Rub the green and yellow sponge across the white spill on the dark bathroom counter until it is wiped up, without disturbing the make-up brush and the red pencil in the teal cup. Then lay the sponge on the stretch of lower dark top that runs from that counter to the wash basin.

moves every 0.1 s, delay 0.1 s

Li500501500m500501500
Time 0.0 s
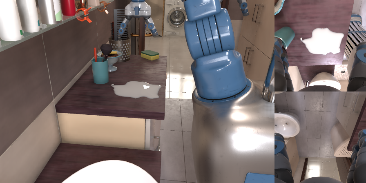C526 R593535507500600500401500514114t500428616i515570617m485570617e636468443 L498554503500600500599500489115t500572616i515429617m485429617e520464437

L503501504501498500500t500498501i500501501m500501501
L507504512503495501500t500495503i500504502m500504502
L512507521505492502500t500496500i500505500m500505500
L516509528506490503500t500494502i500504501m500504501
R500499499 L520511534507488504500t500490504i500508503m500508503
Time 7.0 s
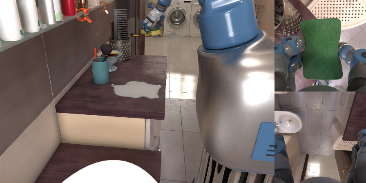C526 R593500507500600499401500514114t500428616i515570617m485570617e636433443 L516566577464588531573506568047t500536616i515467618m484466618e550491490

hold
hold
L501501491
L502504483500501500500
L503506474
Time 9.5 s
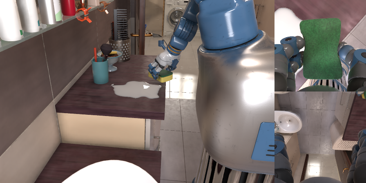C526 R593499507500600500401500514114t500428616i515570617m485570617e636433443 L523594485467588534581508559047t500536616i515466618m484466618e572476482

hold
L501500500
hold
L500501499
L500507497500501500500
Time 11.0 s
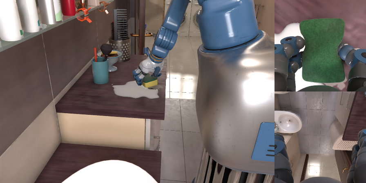C526 R593500507500600500401500514114t500428616i515570617m485570617e636433443 L505602489469588536585508553046t500535616i515467618m484466617e553486489

L464500510500503500500
L465500500500504500500
L468500488500505500500e469505498
L471500479500505500500e470508497
L473500474500506500500m500502500e472509497
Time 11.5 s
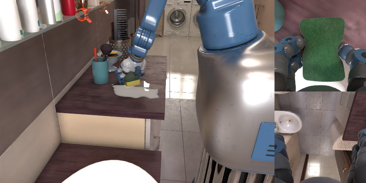C526 R593500507500600500401500514114t500428616i515570617m485570617e636433443 L487602489472588538589508546046t500536616i515467618m485466617e535486488

L473500472500507500500
L474501472500506500500
L474501472500506500500
L478501473500507500500e475514493
L493501480500509500500e486512496
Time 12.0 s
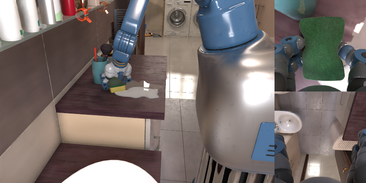C526 R593500507500600500401500514114t500428616i515570617m485570617e636433443 L472602474477588542593508535047t500536616i515467618m485466617e518491485

L511501488500511500500e499508501
L526500495500512500500e511507505
L535501501500513500500
L538501503500513500500
L538501503500512499500e523503508
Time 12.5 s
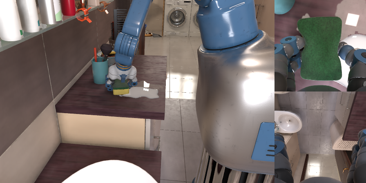C526 R593500507500600500401500514114t500428616i515570617m485570617e636433443 L482602471486588546599509513047t500535616i516466618m485465618e518495486

L538501504499512499500
L538500505500512500500
L539500503500513500500e526504505
L538501501500513499500e526505505
L536501494500513499500e521509503
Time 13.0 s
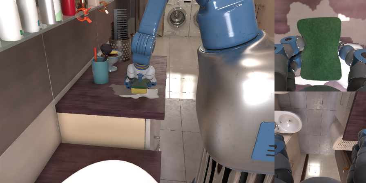C526 R593500507500600500401500514114t500428616i515570617m485570617e636433443 L502602473497588547599509490047t500535616i515466618m485465618e531496489

L534501485500514500500e517512503
L531501478500515500500e513518502
L526501475500514499500e509522501
L514501477500510499500
L500500480499505499500
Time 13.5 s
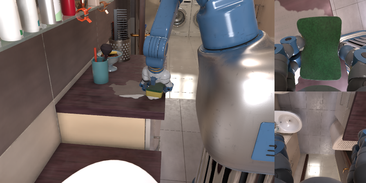C526 R593500507500600500401500514114t500428616i515570617m485570617e636433443 L518602465509588547594509466047t500535616i516466618m485465618e540503490

L483500485499499500500
L469501490500495500500e476508497
L463501494500493500500e473506494
L463500495500492500500e475502495
L463500495500492500500e474500494
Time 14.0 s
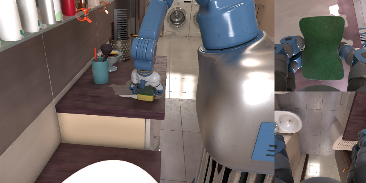C526 R593499507500600500401500514114t500428616i515570617m485570617e636433443 L505602459507588547595508471047t500536616i516466618m485466618e529508489

L463501494500492500500e475502493
L463500494500491500500e477500493
L464500494500492501500e478498493
L467501495500493501500e480498493
L472499496500494500500e484500493
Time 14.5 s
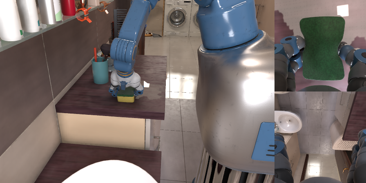C526 R593500507500600500401500514114t500428616i515570617m485570617e636433443 L485602455500588547599508486047t500536616i516467618m485466618e516508485

L486491496500496500500
L501484495
L507481494
L507482495
L504489497
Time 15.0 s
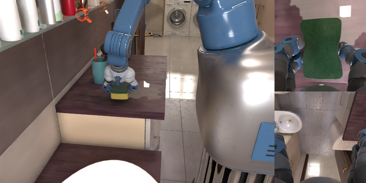C526 R593500507500600500401500514114t500428616i515570617m485570617e636433443 L482595453497588547599508491047t500536616i515467618m484466618e512504483

hold
hold
hold
L497499496498495499500e502500501
L494498492497490498500
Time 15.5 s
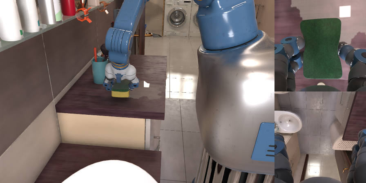C526 R593500507500600500401500514114t500428616i515570617m485570617e636433443 L482594452497588547599508492047t500536616i515467618m484466618e512502483

L491498490496487497500
L489498490495484496500
L488498489495483496500e496490498
L489498488494484496500e497491498
L489498488494484495500e496492497
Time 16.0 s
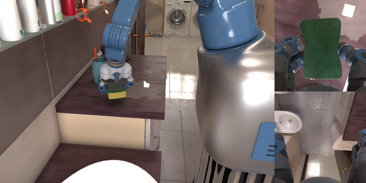C526 R593500507500600500401500514114t500428616i515570617m485570617e636433443 L477593446491592537598502519047t500536616i515467618m484466618e510498482

L489499488495484496500
L488499487495484497500
L487499485496483499500
L485500481497483502500e492501496
L483500478498484506500e492507496
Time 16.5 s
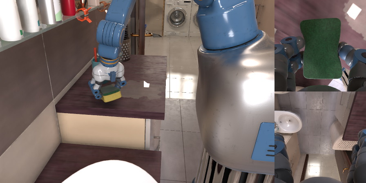C526 R593500507500600500401500514114t500428616i515570617m485570617e636433443 L470593438486596525587500549047t500536616i515467618m484466618e506493480

L482500477498484507500e491507495
L482500477499484507500e490506495
L482500477499484508500e489507493
L482501476499484507500e489506494
L482501477498484507500e492507495
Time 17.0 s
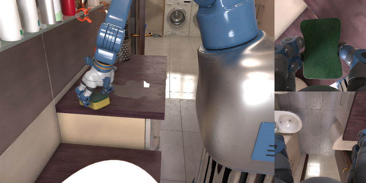C526 R593499507500600500401500514114t500428616i515570617m485570617e636433443 L460593425467593515567511574047t500536616i515467618m484466618e501497477

L483502478498484507500e493508495
L485505480499484507500e494511496
Re500500499 L486512482500485507500e494516496
L490528488501491504500e492528493
L495544493503498501500e490540489
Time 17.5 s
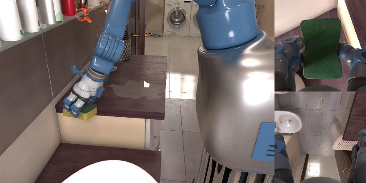C526 R593500507500600500401500514114t500428616i515570617m485570617e636433443 L452597414453588502541519589047t500536616i515467618m484466618e496503474

L499551497505500500500e492546486
L501552499505500499500e495544485
L501552499504501499500e497542484
L501551499504501499500e498540482
L501544500504500500500e500533484
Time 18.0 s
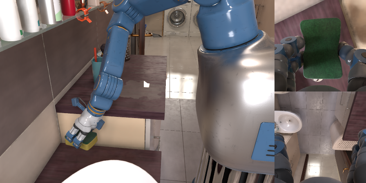C526 R593500507500600500401500514114t500428616i515570617m485570617e636433443 L451626412454588510541511590047t500536616i515467618m484466618e492526466

L500535500503500500500e501526486
L500527500e502519490
L501520499e502514493
L501510499e502507497
hold
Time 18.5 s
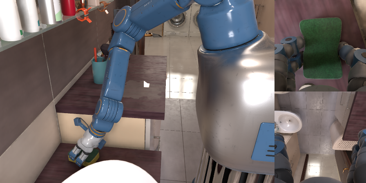C526 R593500507500600500401500514114t500428616i515570617m485570617e636433443 L451643412454588513541508591047t500536616i515467618m484466618e493540459

hold
hold
Lt500498500i500501500m500501500
Lt500506500i500493500m500494500
Lt500514500i500485500m500486500
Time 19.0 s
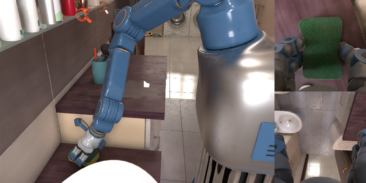C526 R593500507500600500401500514114t500428616i515570617m485570617e636433443 L451643412454588513541508591048t500536616i515466618m485465618e493541459

Lt500516499i500483499m500484499
Lt500515499i500484499m500485499
Lt500509499i500491499m500492499
Lt500503500i500496500
hold
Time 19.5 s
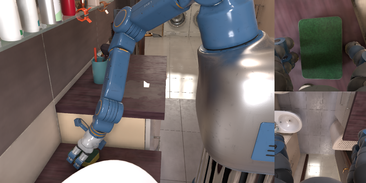C526 R593500507500600500401500514114t500428616i515570617m485570617e636433443 L451643412454588513541508591082t500554616i515448617m485449617e493541459

L500493500
L501481499
L503470498e497480510
L503465498e498478511
L503461499e497474511
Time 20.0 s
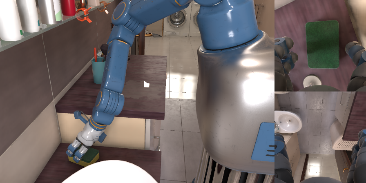C526 R593500507500600500401500514114t500428616i515570617m485570617e636433443 L452633412454588513541508591082t500553616i515448618m485448617e492535461

L504457498e496470510
L504459498e497472508
L503467498e498477506
L501479498e499485504
L500491499
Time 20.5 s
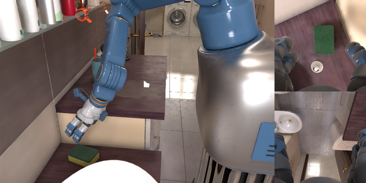C526 R593500507500600500401500514114t500428616i515570617m485570617e636433443 L454612411454588512541508591082t500553616i515448618m485448617e491521467

hold
hold
hold
hold
hold
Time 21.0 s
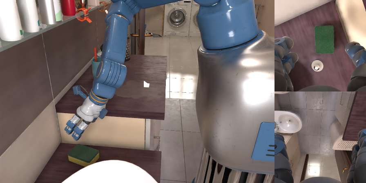C526 R593500507500600500401500514114t500428616i515570617m485570617e636433443 L454611411454588513541508591082t500553616i515448618m485448617e491519467

hold
hold
hold
hold
hold
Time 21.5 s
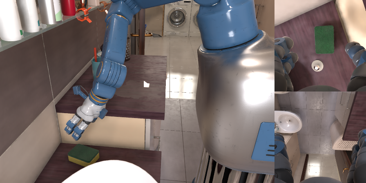C526 R593500507500600500401500514114t500428616i515570617m485570617e636433443 L454611411454588513541508591082t500553616i515448618m485448617e491519467

hold
hold
hold
hold
hold
